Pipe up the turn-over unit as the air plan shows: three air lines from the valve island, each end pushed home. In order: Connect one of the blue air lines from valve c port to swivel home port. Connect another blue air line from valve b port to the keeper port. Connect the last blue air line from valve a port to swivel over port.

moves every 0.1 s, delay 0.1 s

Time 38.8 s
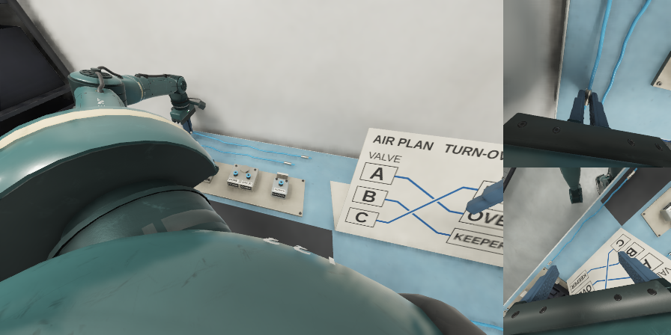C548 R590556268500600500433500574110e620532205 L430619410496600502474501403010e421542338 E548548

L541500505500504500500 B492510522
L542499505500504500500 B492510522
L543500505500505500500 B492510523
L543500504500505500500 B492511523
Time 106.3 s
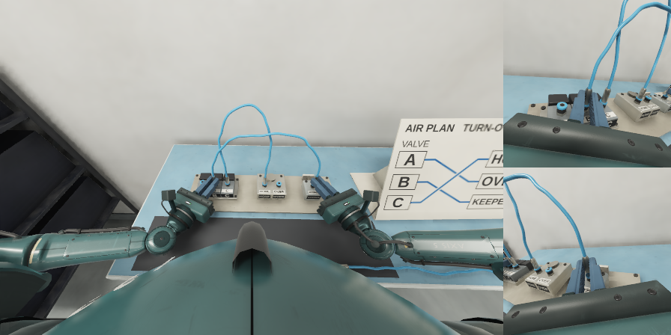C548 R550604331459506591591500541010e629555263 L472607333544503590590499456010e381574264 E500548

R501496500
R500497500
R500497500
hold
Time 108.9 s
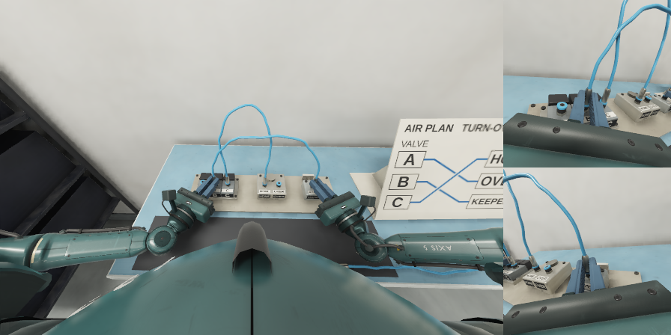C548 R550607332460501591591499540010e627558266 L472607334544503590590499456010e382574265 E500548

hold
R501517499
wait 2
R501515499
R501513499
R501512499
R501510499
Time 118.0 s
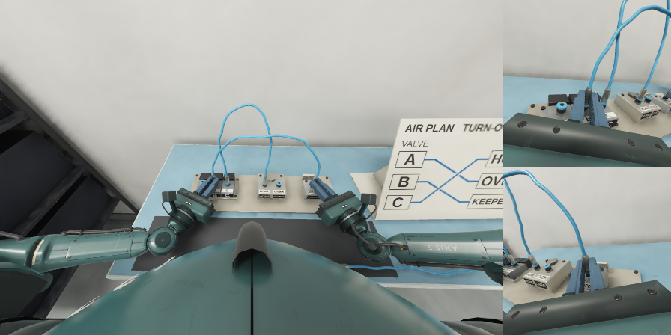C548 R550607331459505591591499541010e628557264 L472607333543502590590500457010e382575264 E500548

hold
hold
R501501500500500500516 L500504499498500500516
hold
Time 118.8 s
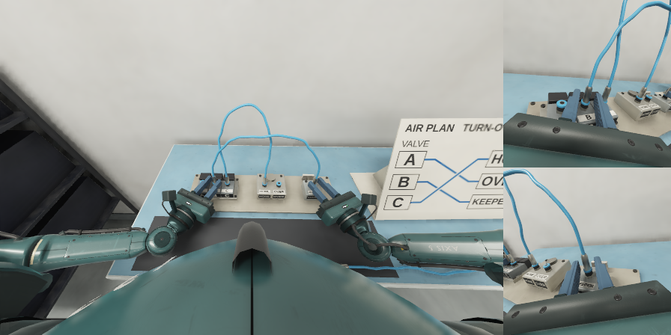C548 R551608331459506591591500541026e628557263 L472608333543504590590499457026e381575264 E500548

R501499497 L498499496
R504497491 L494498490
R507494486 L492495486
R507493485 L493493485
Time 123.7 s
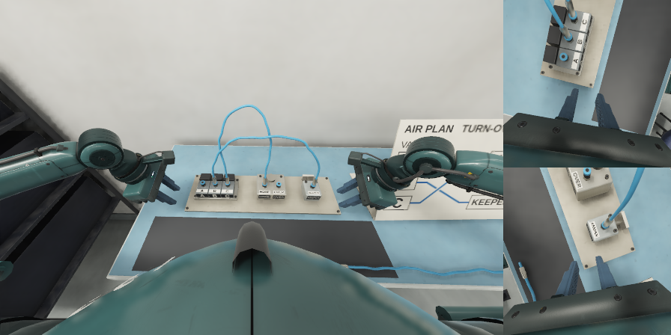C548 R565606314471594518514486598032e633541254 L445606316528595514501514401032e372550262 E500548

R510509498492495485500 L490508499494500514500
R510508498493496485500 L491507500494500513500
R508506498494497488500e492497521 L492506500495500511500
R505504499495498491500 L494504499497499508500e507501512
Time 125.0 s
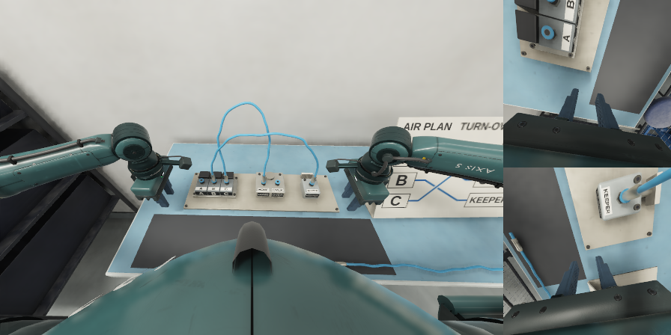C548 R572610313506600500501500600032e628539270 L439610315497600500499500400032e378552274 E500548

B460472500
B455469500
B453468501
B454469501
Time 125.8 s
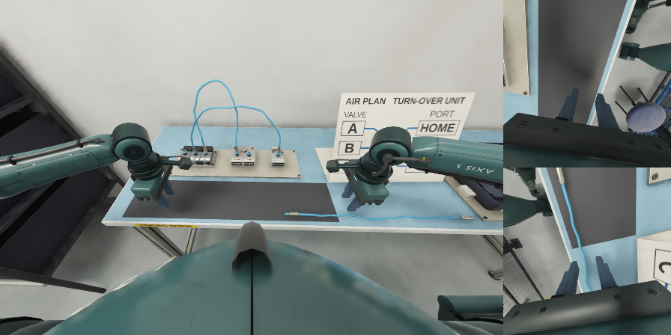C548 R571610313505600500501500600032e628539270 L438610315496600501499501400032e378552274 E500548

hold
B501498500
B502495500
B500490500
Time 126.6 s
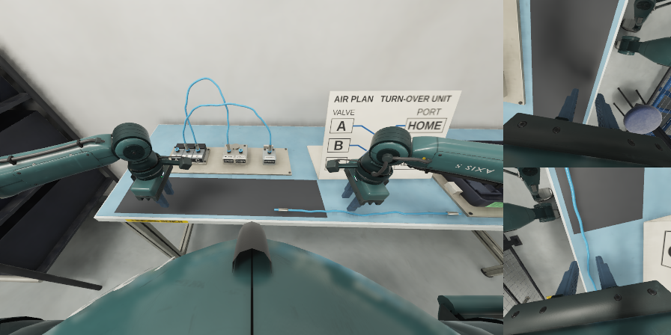C548 R572610313506600500501500600032e627539269 L439610315497600501499500400032e377552274 E500548

B499474500
B500472500
B500470500
B499467500
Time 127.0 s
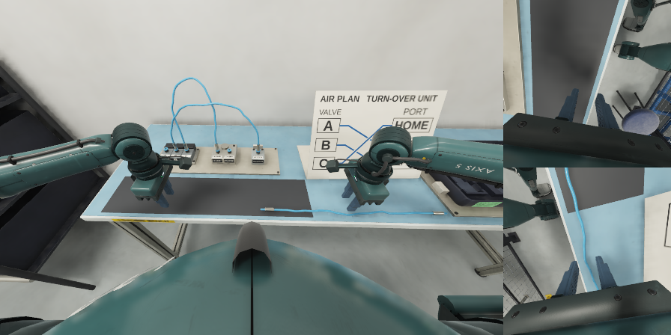C548 R572610313506600500501500600032e626539269 L439610315497600501499501400032e376552274 E500548

B499466500
B499464500
B499463500
B500462500
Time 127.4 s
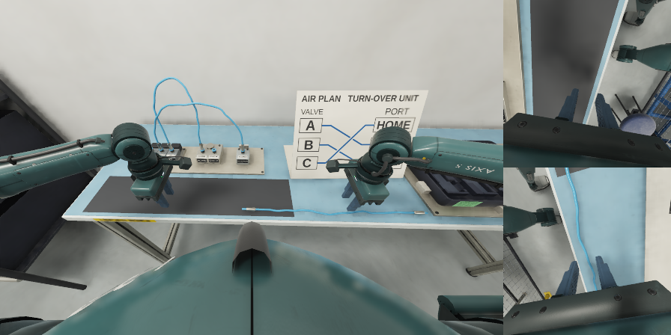C548 R572610313506600500501500600032e626539269 L439610315497600501499500400032e376552274 E500548

B500461500
B499461500
B499461500
B499461500
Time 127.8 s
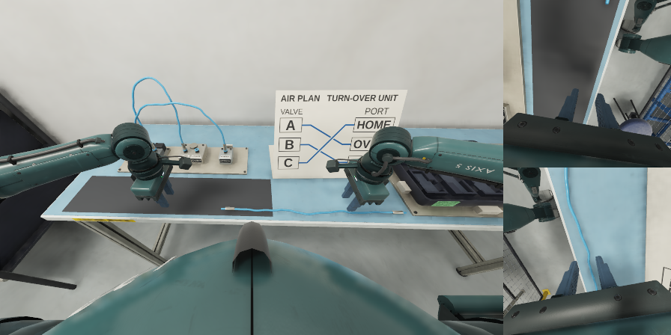C548 R571610313505600500501500600032e626539269 L439610315497600500499500400032e376552274 E500548

B499462500
L500500500 B499463500
B500465500
B500467500
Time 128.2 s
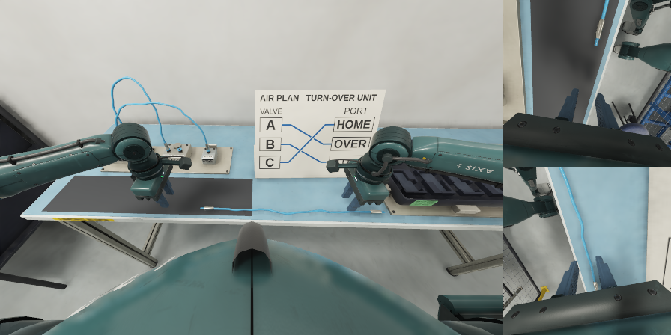C548 R571610313505600500501500600032e626539269 L438610315497600501499501400032e376552274 E500548

B500469500
B499470500
B499472500
B499476500
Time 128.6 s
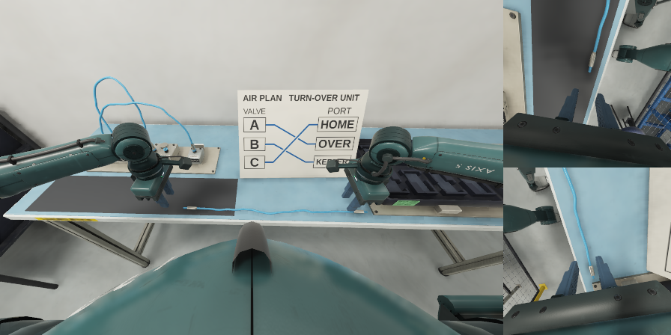C548 R572610313505600500501500600032e626539269 L439610315497600501499500400032e376552274 E500548

B500479500
B500482500
B500485500
B500488500
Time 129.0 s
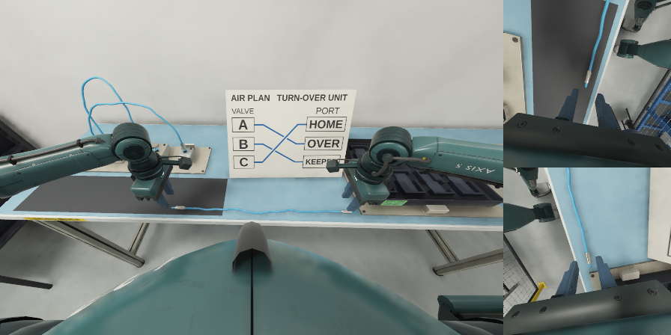C548 R571610313505600500501500600032e628539269 L439610315497600501499500400032e378552274 E500548

B500492500
B500496500
hold
hold
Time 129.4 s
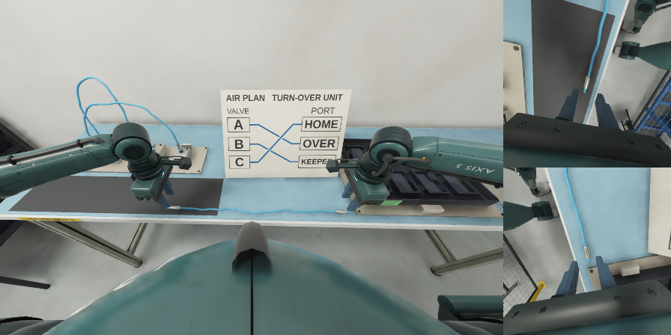C548 R571610313505600500501500600032e628539269 L439610315497600501499500400032e378552274 E500548

hold
hold
R500507500 L500507500
R501513501500501500500 L500514500
R501516501 L501518499500499500500
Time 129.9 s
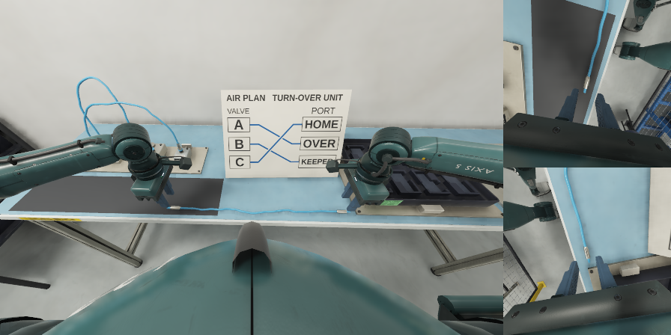C548 R571611313505600500501500600032e628540270 L438611315497600501499501400032e378552274 E500548

R501516501 L501517500
R501517499500501500500 L500517500
R501517498 L499516501
R501516499 L500516501
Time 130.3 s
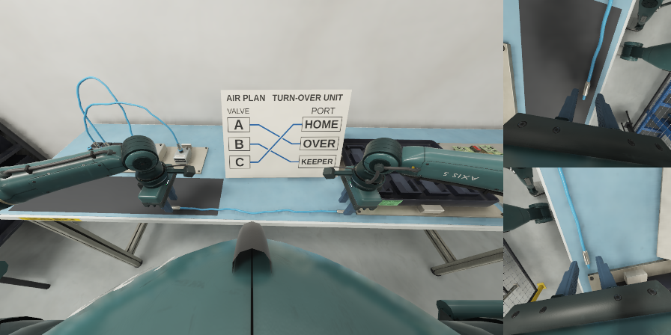C548 R572618313505600500503500600032e627542270 L439618315497600501500501400032e379555274 E500548

R501514500 L501514502500499500500
R501509500 L501508502
R500503500500501500500 L500503501
hold
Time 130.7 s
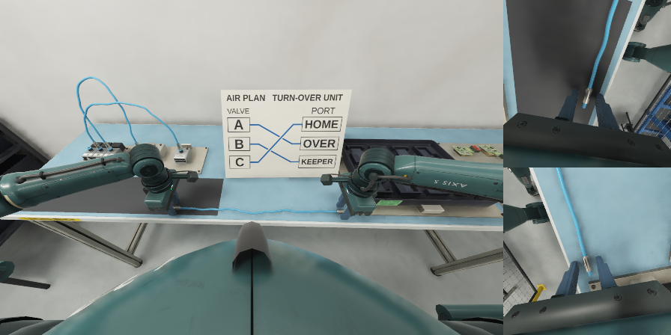C548 R572624313506600500503500600032e627544271 L439624316496600500501500400032e380558274 E500548

hold
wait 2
L499500500
L500501500
L500502500
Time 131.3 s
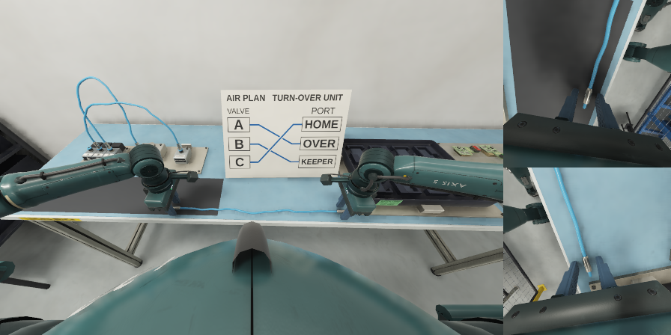C548 R572624313506600500504500600032e627544271 L439624316496600500501500400032e380558274 E500548

L500502500
L500502499
L500502499
L500500500
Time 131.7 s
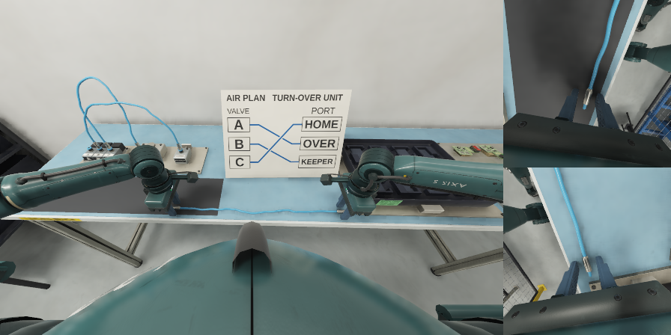C548 R572624313506600500504500600032e627544271 L439625316496600500501500400032e380558274 E500548

hold
L500500500
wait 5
R500502500
hold
R499502500
R500502500
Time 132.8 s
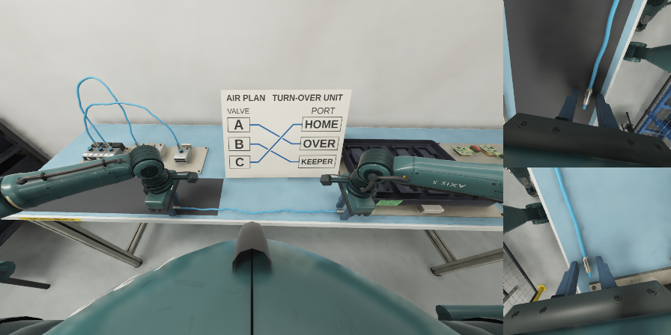C548 R572624313506600500504500600032e627544271 L439625316496600500501500400032e380558274 E500548

R500500500
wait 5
R500500500500500500468 L500500500500500500468
hold
R499500500
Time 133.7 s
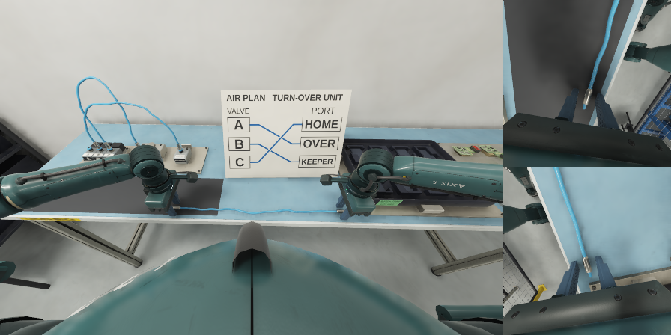C548 R572624313506600500504500600027e627544271 L439625316496600500501500400031e380558274 E500548

hold
hold
hold
hold
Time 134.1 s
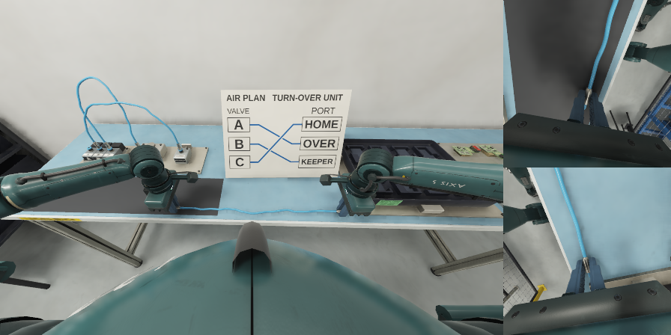C548 R572624313506600500504500600010e627544271 L439625316496600500501500400010e380558274 E500548

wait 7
R499497500501500503500 L501497500501500498500
R497494501503501507500 L503494499502501495500
R495490501505502510500 L504491499504501492500
R493488500506502513500 L505489500505501490500
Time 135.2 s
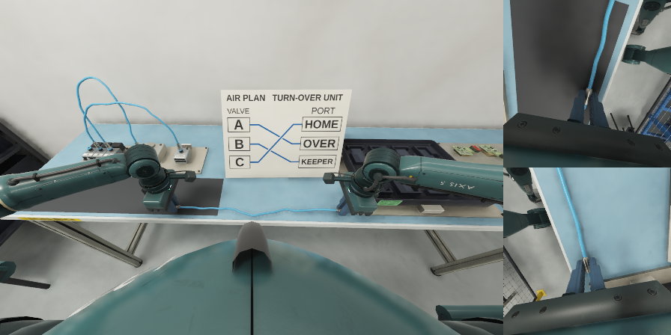C548 R571623313499600502505498600010e628544269 L439623315501600503500503400010e379557273 E500548

R491486501507502515500 L505488500505500489500
R489485501508502517500 L506487500506500488500
R488485501508503517500 L506486501506500487500
R488485501508503516500 L507486502506499487500
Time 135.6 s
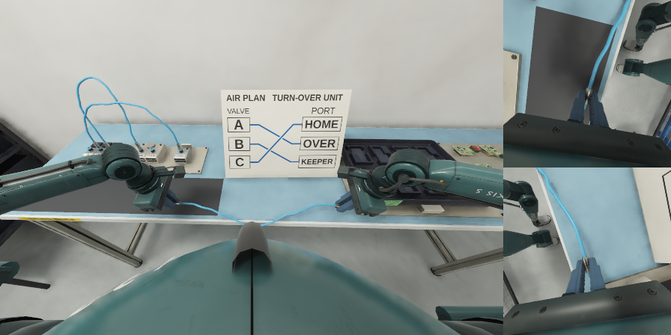C548 R567616313476596514510488599010e632543258 L442618316518598511501511401010e374554265 E500548

R488485501508503515500 L507486501506498487500
R488486501507503515500 L506486501506498488500
R488487501507504515500 L505487501506498488500
R488488502507504514500 L505488502506498488500
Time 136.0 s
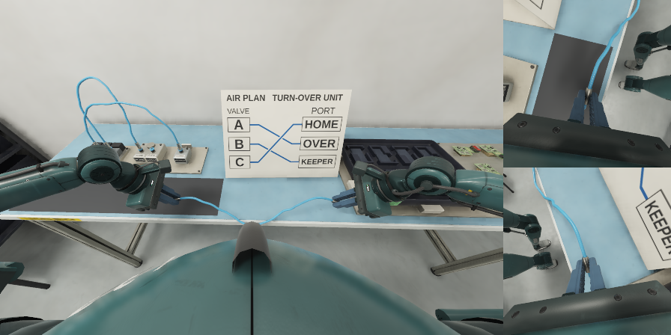C548 R562610314456586526518480596010e635542248 L445611316535591521506520402010e370550257 E500548

R487489503507503513500 L505489502505497488500
R486489503507503513500 L505489503505497488500
R487489503507503513500 L505489503505497489500
R486489502507503513500 L505488502506497489500
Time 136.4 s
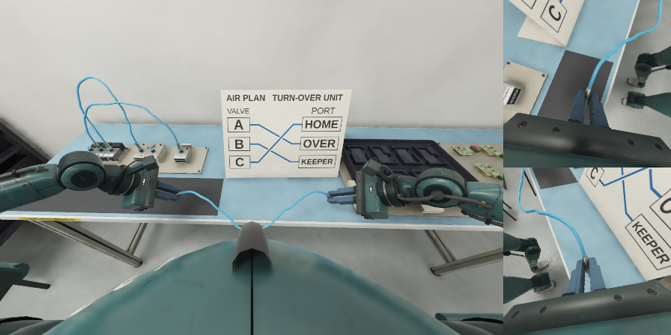C548 R557606315444575536526476593010e635541242 L446607317548583528513525404010e368547250 E500548

R485489503507503512500 L506489502506496489500
R485489504506503512500 L507490502505496489500
R485489504506503512500 L506491503505496489500
R485491503506503511500 L505491504505496489500
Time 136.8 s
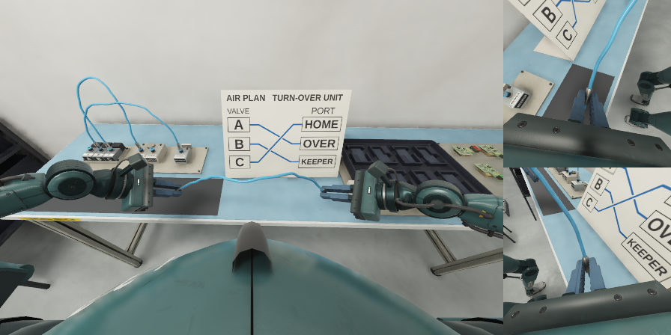C548 R550600316432557546537472589010e636541241 L449602318560570539524530408010e367544244 E500548

R484492503505503511500 L505491503505496489500
R484492504505504511500 L506491503505496489500
R485493504505504510500 L506493503504495490500
R486493503504504509500e498509507 L505494503504495491500
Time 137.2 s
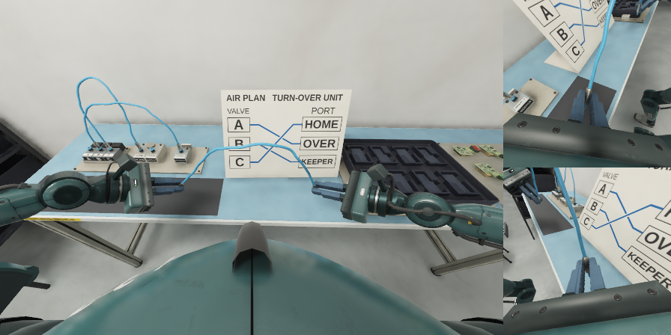C548 R543597318427541554546472584010e635542243 L452598320568556548535532412010e366542241 E500548

R487495503503505509500 L505495503503495491500
R489498503503506509500 L505496503503495490500
R489497504503506509500 L506497503503494490500
R489498503502506509500 L506498503503494490500
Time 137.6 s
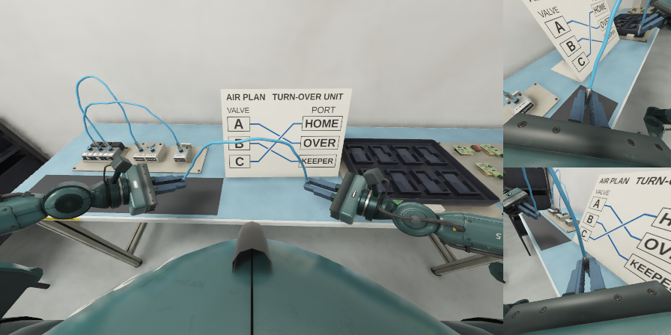C548 R538594319427529562556475579010e635546247 L454595321571544556547531417010e366542241 E500548

R489499503502507509500e496514510 L505498503503494491500e500502502
R490499504502508508500 L504499503502493491500
R491500504501508508500 L504499504502492491500
R490500503501508507500 L504500503502492491500
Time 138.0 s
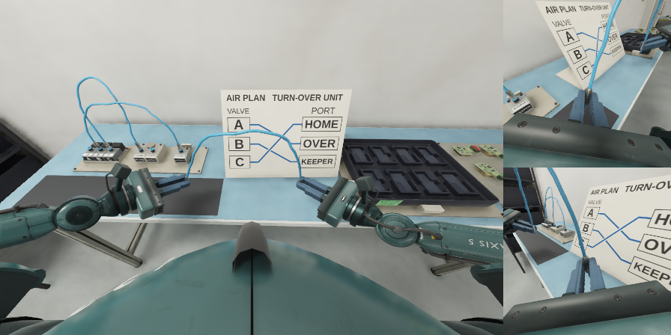C548 R533594321431517570567481571010e633552252 L456595323570531564559526423010e367544242 E500548

R491500503500509507500 L504500503502492491500
R492499503500509507500 L504499503502492491500
R492500503500509506500 L503499503501492491500
R491500502500509505500 L503499503501492492500
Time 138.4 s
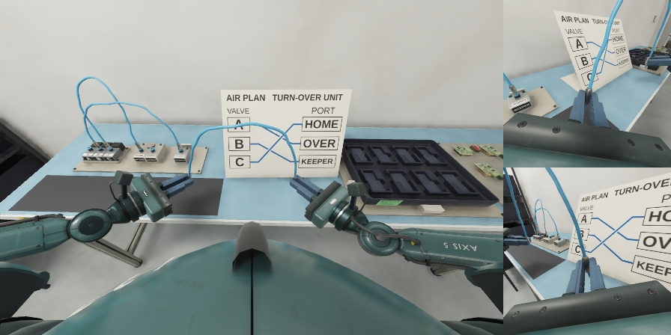C548 R530594322439510579578488562010e630559258 L457595324565520573571519432010e367548244 E500548

R491500502500509505500 L504498503501491492500
R491500503500509505500 L504499503501491492500
R492501503500509504500e486523509 L504500502501491492500
R493500503499509504500 L504500502501491492500
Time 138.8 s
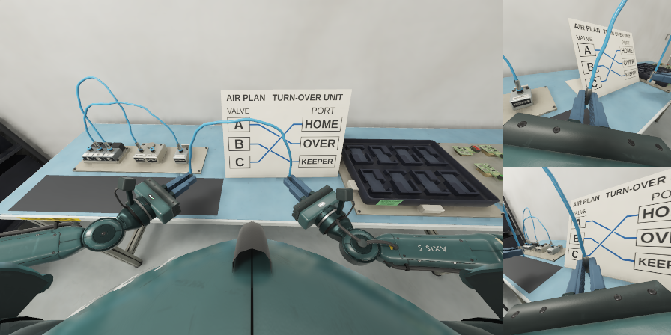C548 R526594323450506586586494551010e625567263 L459594325557511582581511442010e369553247 E500548

R493499503499509503500 L504499502500491492500
R493499503499508502500 L504499502500492493500
R495500502499507502500 L503500502500493495500
R497500501499505501500 L502501502500495496500
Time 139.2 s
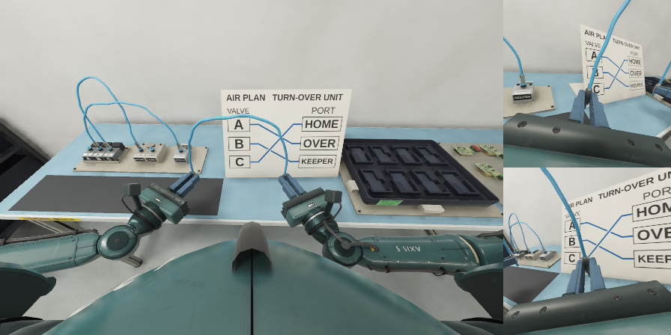C548 R523594325461506592592499539010e618575267 L461594326547505588588502453010e371560250 E500548

R498500500500503500500 L501500501500497498500
R499500500 L501500500
hold
hold
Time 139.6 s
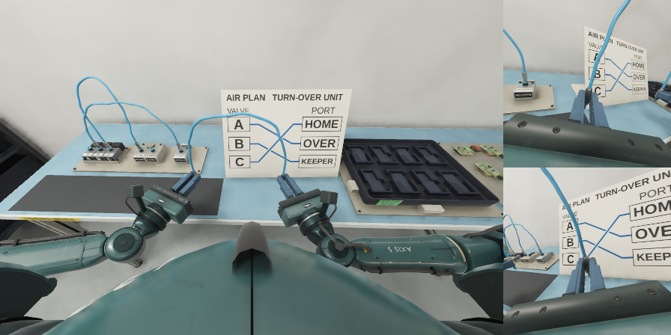C548 R522594325465506593593499536010e616578269 L461594327543504590590499457010e372563252 E500548

hold
B500501500
B500504500
B501508500
B501512500
B501515500
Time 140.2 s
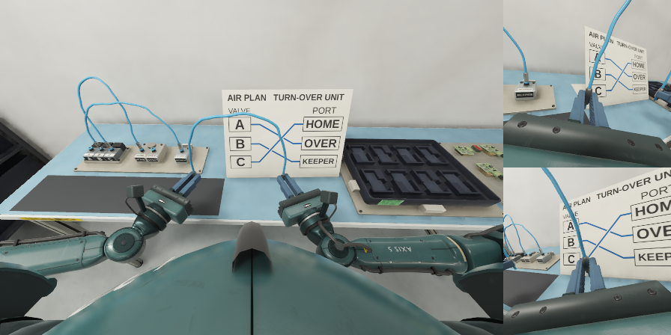C548 R522594325464506593593499536010e616578269 L461594327543504590590500457010e372563252 E500548

B501518500
B502521500
B502524500
B502527500
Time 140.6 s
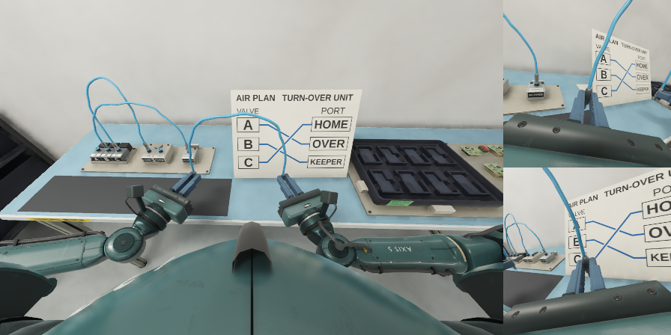C548 R522594325464506593593499536010e616578269 L461594327543504590590500457010e372563252 E500548

B502530500
B503532500
B503534500
B503535500
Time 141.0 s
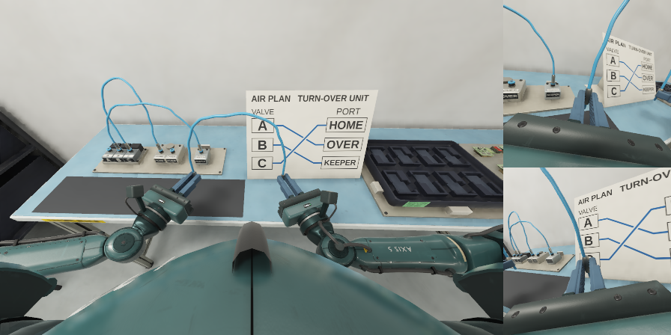C548 R522594325464506593593499536010e616578269 L461594327543504590590500457010e372563252 E500548

B502536500
B503538500
B503539500
B503539500
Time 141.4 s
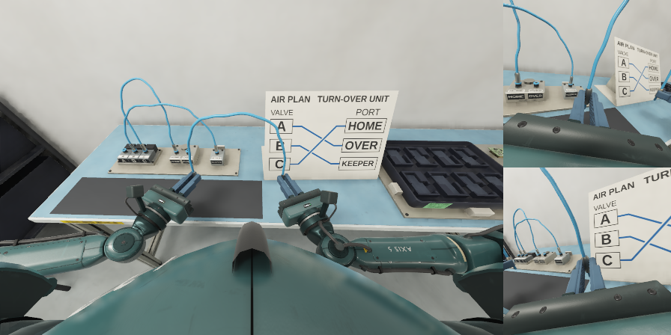C548 R522594325464506593593499536010e616578269 L461594327543504590590500457010e372563252 E500548

B503539500
B503538500
B503538500
B503537500
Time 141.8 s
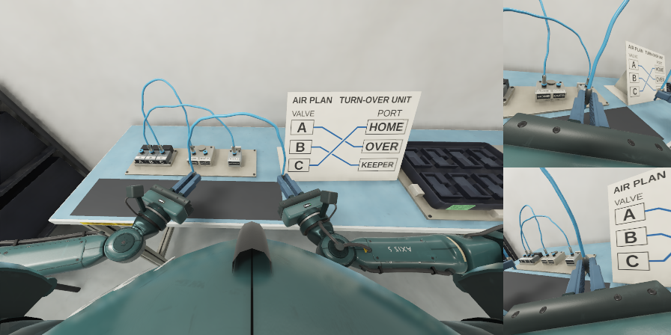C548 R522594325464506593593499536010e616578269 L461594327543504590590499457010e372563252 E500548

B503536500
B502534500
B502532500
B502530500
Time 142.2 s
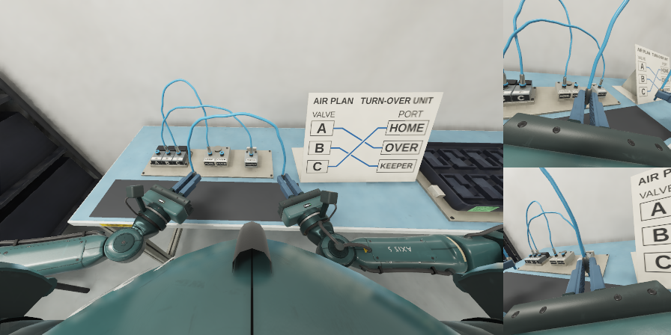C548 R522594325464506593593499536010e616578268 L461594327543504590590499457010e372563252 E500548

B503528500
B502525500
B502522500
B501519500
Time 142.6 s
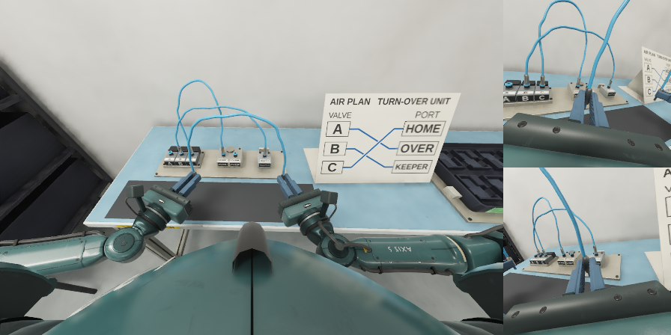C548 R522594325464506593593499536010e616578268 L461594327543504590590499457010e372563252 E500548

B501516500
B501513500
B501509500
B501505500
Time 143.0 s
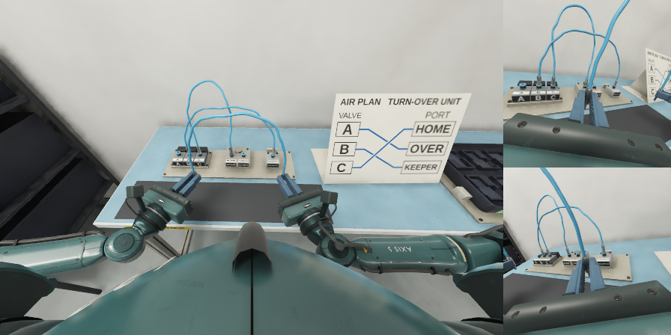C548 R522594325464506593593499536010e616578269 L461594327543504590590499457010e372563252 E500548

B501502500
B505505500
B513511500
R499500501 B523519500
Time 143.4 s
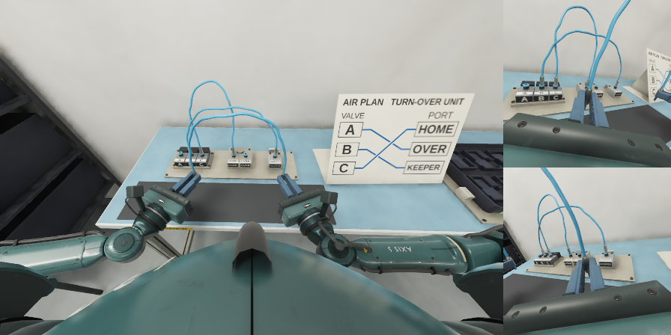C548 R522594325464506593593500536010e615578269 L461594327543504590590500457010e372563252 E500548

B530526501
B535530501
B538532501
B538532501
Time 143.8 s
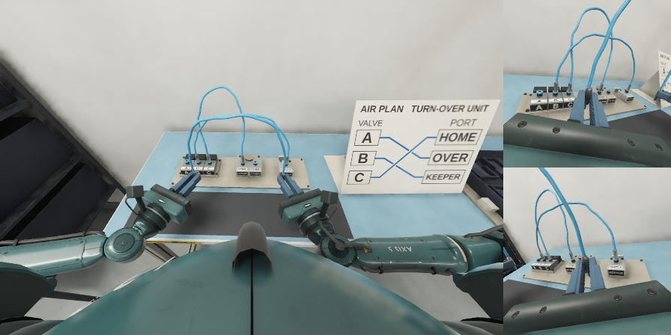C548 R522594325464506593593499536010e614578271 L461594327543504590590500457010e370563254 E500548

B535530501
B531526500
B524520500
B515513500
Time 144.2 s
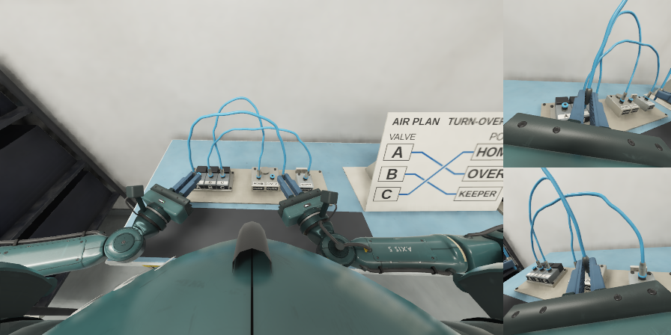C548 R522594325464506593593499536010e616578269 L461594327543504590590499457010e372563252 E500548

B507505500
hold
hold
hold
